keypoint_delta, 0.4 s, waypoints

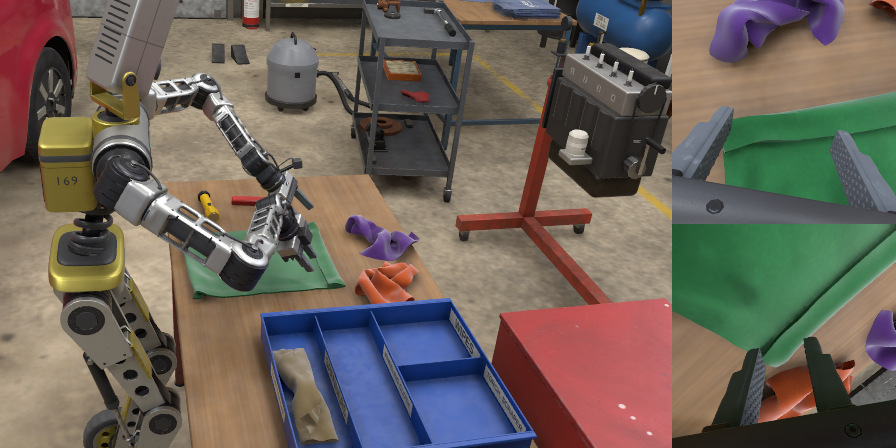R 13 1062 1695, 49 83 26, 12 -36 92, 33. L -5 1047 1912, 70 72 1, -11 12 -99, 79. Base. Camera 1130, 4 49 87, 100 -7 0

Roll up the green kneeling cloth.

R523485506458518504491508500 L516495518453524490504512457 B500500500
